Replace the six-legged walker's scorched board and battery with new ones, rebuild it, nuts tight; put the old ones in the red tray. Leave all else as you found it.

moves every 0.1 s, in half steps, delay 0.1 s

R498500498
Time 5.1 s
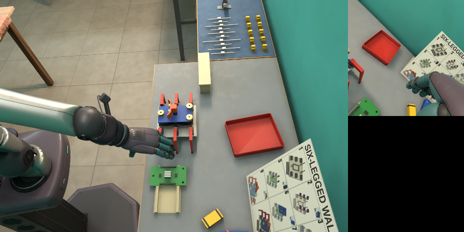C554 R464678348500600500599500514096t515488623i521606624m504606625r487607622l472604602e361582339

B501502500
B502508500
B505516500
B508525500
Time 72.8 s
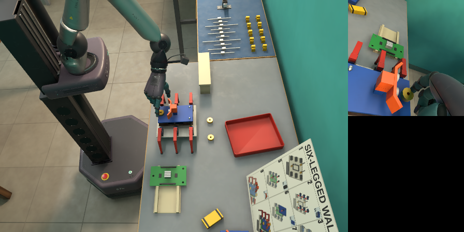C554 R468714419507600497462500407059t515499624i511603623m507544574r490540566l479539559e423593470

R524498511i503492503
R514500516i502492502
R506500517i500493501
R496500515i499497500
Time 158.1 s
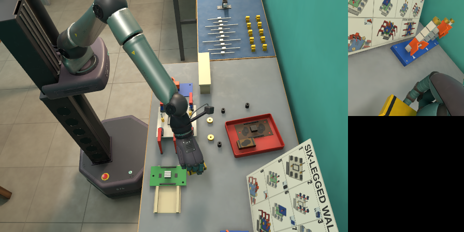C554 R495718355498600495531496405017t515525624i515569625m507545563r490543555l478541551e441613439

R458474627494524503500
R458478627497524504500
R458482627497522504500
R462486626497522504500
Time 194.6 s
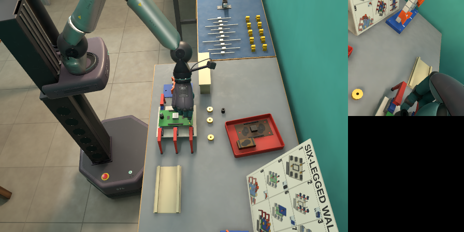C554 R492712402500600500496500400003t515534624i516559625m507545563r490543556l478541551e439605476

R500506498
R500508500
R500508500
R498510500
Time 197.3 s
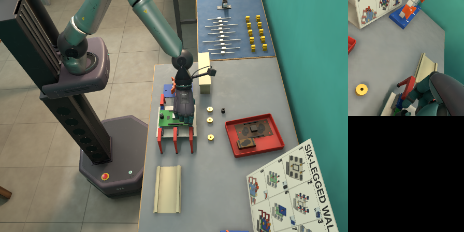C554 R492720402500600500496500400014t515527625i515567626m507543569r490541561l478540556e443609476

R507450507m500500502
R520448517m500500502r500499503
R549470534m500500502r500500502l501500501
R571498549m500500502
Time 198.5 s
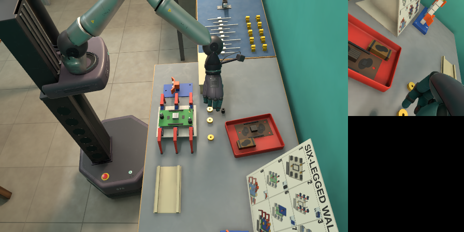C554 R521726422499600500496500400013t515527625i515567626m506543574r490540566l478539560e454624482

R520528512
hold
hold
hold
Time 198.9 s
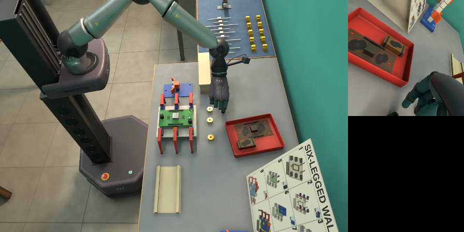C554 R526732425499600500496500400013t515527625i515567626m506543574r490540566l478539560e457630483

R500512498
R502524498502498498500
R502532500
R500530500
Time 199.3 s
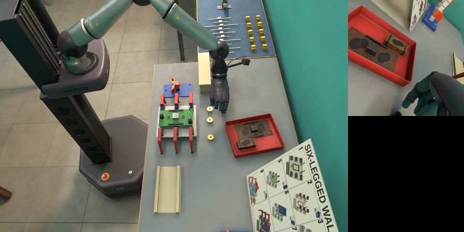C554 R526734425500600500496500400013t515527625i515567626m506543574r490540566l478539560e458632483

R498520500500500500500
R498510500
hold
hold
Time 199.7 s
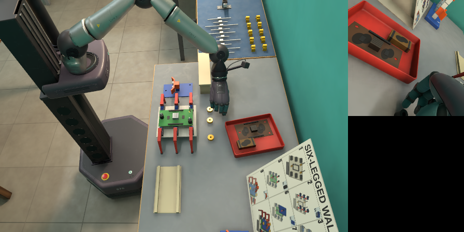C554 R527738425500600500497500400013t515527625i515567626m506543574r490540566l478539560e459634482

Rt500506500i500495500
hold
Ri500494500
Rt500505500i500494500
Rt500505500i500494500
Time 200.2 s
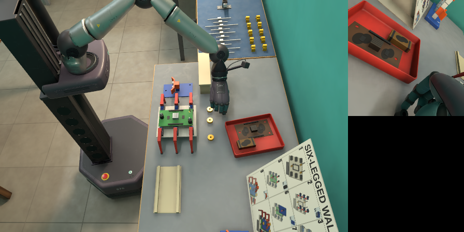C554 R527738425500600500497500400006t515532625i515562626m506543574r490540566l478539560e459634483

Rt500503500i500498500
Rt501504498i501495498
Rt501508497i502491497m500500498r500500497l501501498
Rt501512496i502487496m501500497
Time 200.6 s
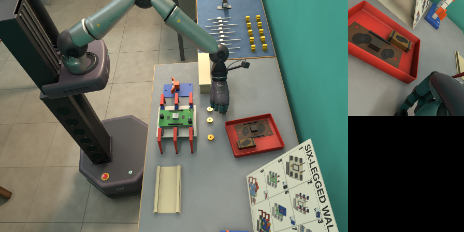C554 R527738425500600500497500400003t515533625i515560626m506543574r490540566l478539560e459634483

Ri502489496r500500497l501501497
Rt501512496i502488496m500500497r500500497l501500497
Rm500500497r500500497
Ri501489496m500500497r500500497l500500498
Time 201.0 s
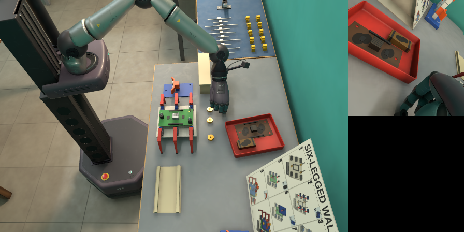C554 R527738425500600500497500400002t515534624i516559626m507543571r490540563l479540557e459634483

R498492498m500500497r500500497l500500498
R498484498
R492472497m500500497r500501497l500501498
R481460494
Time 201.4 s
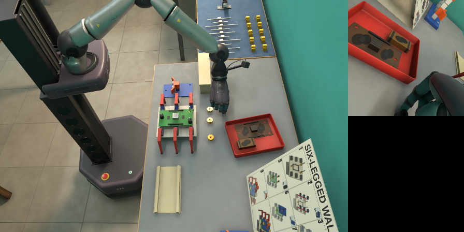C554 R527738425500600500497500400002t515534624i516559625m507543568r490540560l479540554e459634482

R462446489m500500497l500501498
R443434481
R424428476m500501498r499501499l500501499
R414426475
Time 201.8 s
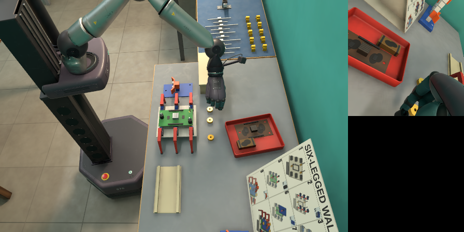C554 R521729423500600500497500400000t515536624i516557625m507544564r490541557l479541552e454625483

R408426476e435416496
R408430476m500501499r500502499
R410438475
R418450476
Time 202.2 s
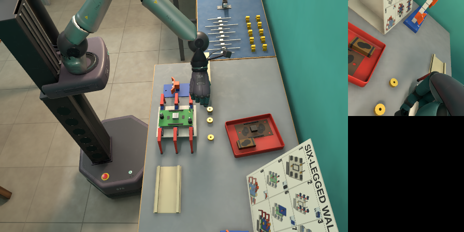C554 R506716419500600500497500400000t515536624i516557625m507545563r490542556l478542551e443610483

R433472481
R452494484
R473504491
hold
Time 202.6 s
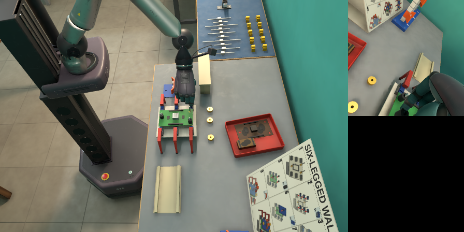C554 R494710416500600500497500400001t515536624i516557625m507545563r490543556l478542551e435602483

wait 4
R498500498
hold
hold
R498502500498500500500
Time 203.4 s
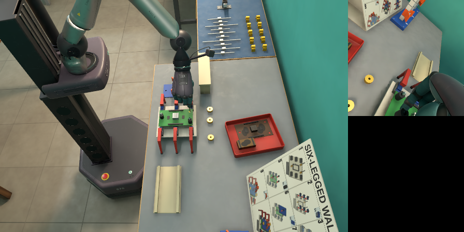C554 R492710415500600500497500400001t515536624i516557625m507545563r490543556l478542551e435602483

R497502504494500501500
R497504504492500499500
R497504504
R498504500
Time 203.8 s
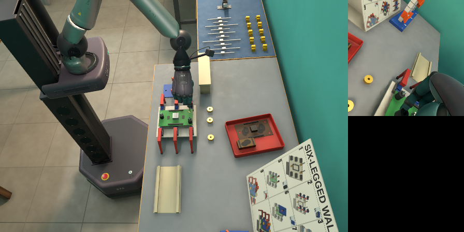C554 R492711416500600497497497400001t515536624i516557625m507545563r490543556l478542551e435603485

R498504500
R500504498
R498506498
R498506498
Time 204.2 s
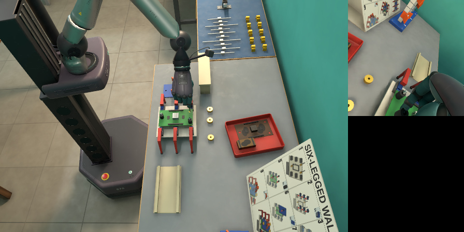C554 R492712416500600496497496400001t515536624i516557625m507545563r490543556l478542551e436604486

R498504500
R498506500t503510498
R500508500
R500512498
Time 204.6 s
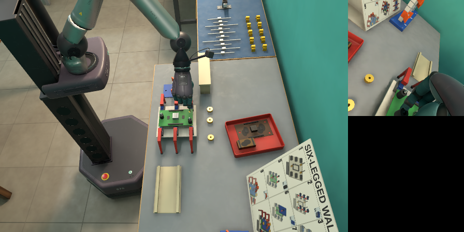C554 R492713416500600496497496400001t516536624i516557625m507545563r490543556l478542551e436605486

R500512498
R498512498t500510496
R498512500
R500514500
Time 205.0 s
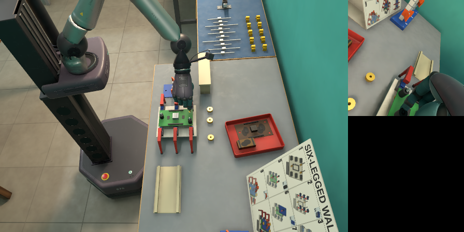C554 R492715416500600496497496400001t516535624i516557625m507545563r490543556l478542551e438606486

R500514500
R498514498
R498512498
R498512498
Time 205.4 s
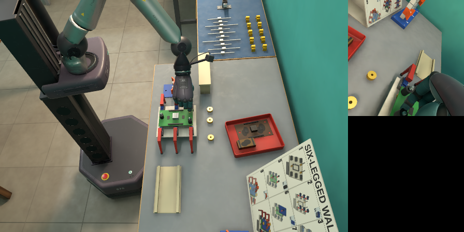C554 R492718416500600496497496400002t516535624i516558625m507545563r490543556l478542551e439607487

R498512500
R498510500
hold
hold
